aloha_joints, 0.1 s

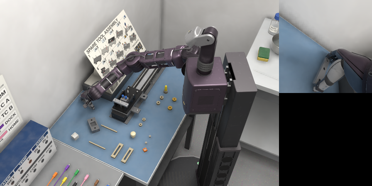R joints 67 24 -101 51 43 -64 95, 618 -249 863, -6 -7 -100, 69 -72 1, 81, tips 13 -7 103, 18 89 103, 3 88 105, -10 84 102, -24 84 88. Torso joints 772. Base. Camera 339 1018 2391, -1 -66 -75, -100 3 -2
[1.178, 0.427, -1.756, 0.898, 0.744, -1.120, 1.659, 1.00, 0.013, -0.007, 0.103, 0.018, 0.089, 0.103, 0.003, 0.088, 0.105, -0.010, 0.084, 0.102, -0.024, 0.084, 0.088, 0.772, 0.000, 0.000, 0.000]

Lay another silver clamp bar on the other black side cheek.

[1.193, 0.441, -1.751, 0.932, 0.745, -1.143, 1.660, 0.85, 0.013, 0.009, 0.105, 0.018, 0.082, 0.105, 0.003, 0.079, 0.106, -0.010, 0.084, 0.103, -0.024, 0.084, 0.087, 0.772, 0.000, 0.000, 0.000]
